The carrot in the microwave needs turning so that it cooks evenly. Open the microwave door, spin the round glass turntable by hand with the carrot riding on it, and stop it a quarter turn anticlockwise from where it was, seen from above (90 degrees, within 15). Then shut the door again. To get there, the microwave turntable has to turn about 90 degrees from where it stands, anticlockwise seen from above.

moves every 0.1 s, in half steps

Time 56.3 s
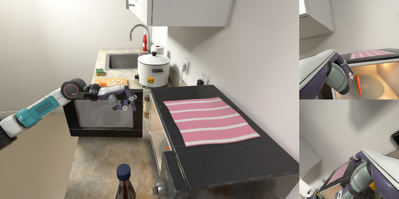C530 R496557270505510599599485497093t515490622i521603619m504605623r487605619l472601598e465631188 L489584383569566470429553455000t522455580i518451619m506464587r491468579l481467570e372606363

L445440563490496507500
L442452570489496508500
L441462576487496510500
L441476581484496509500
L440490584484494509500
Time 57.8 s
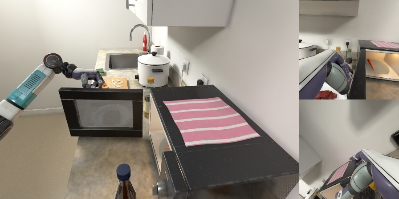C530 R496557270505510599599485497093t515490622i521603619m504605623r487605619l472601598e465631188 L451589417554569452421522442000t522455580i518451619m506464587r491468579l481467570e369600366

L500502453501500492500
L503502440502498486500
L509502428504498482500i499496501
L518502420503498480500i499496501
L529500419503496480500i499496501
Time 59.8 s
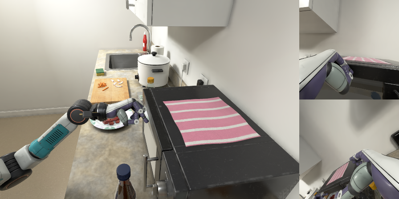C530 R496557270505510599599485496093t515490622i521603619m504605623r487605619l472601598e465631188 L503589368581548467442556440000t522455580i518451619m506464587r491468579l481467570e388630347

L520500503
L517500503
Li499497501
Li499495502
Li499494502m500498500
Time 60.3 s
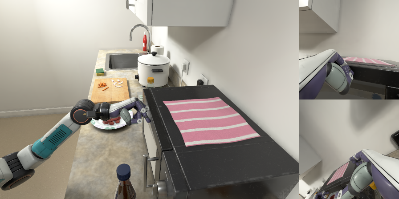C530 R495557270505510599599485497093t515490622i521603619m504605623r487605619l472601598e465631188 L504589368582547468444556439000t522456580i518454618m507466586r491468579l481467570e390630347

L512504499501502502500i499493502
Lm499497500
Li498492503
L503502498i498491503m499496502
L494498495i498490503m500496503
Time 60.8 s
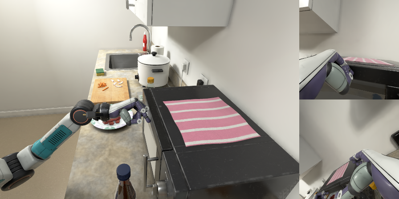C530 R496557270505510599599485497093t515490622i521603619m504605623r487605619l472601598e465631188 L504589368582547468444556439000t521455580i518453618m506464585r491468579l481467570e390630347

L480488493502502503500m500496503
L461474491i499492502m500499502
L446458490505500504500i500499500m500501501
L443444490508498504500i501504499
L446436490508498504500i501505499
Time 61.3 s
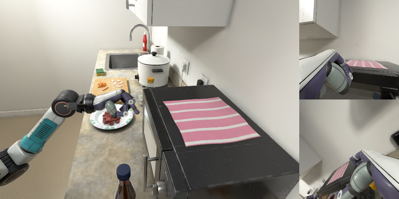C530 R496557270505510599599485497093t515490622i521603619m504605623r487605619l472601598e465631188 L492579366581551471443558442000t521455580i518448620m506463587r491468579l481467570e384628349

L450434490508498504500
L458440491508500504500
L470452493505500504500
L479468495504500502500
L488480497
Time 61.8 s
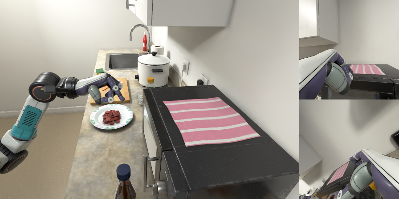C530 R496557270505510599599485497093t515490622i521603619m504605623r487605619l472601598e465631188 L483566364580555475442559444000t521455580i518450619m506463587r491468579l481467570e381621356

hold
L497496500
hold
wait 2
Lt499500507i499492502m500499504
Lt497510526i499475504m499487520r499496514l499499506
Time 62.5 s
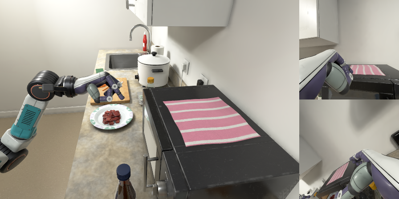C530 R496557270505510599599485497093t515490622i521603619m504605623r487605619l472601598e465631188 L482565364580555475442559444000t521455585i517445621m506463589r491468579l481467571e381620356

Lt495533539i501458502m498467533r497480534l496488524
Lt495551532i503460498m498449530r497445541l492462534
Li504475497m499447516r497432524l491442523
Lt499524502i503486496m500465503r499450506l495446503
Lt499510499m500482499r500480497l499468493
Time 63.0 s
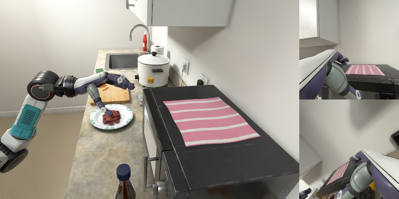C530 R496557270505510599599485497093t515490622i521603619m504605623r487605619l472601598e465631188 L482565364580555475442559444093t516507622i521398620m504399623r487398621l471406602e381620356

Lr500493498l501486494
Li500499500
hold
hold
hold
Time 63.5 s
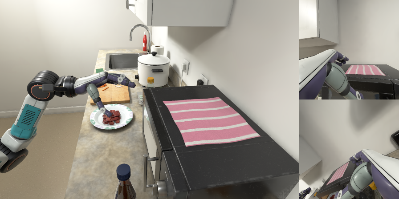C530 R496557270505510599599485497093t515490622i521603619m504605623r487605619l472601598e465631188 L482565364580555475442559444093t515510622i521396619m504395623r487394620l472398598e381620356

hold
hold
hold
hold
hold
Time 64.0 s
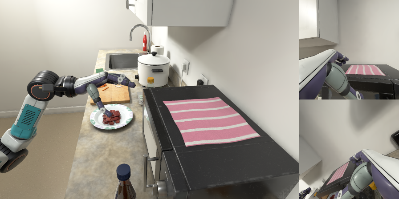C530 R496557270505510599599485497093t515490622i521603619m504605623r487605619l472601598e465631188 L482565364580555475442559444093t515510622i521396619m504395623r487394620l472398598e381620356

done
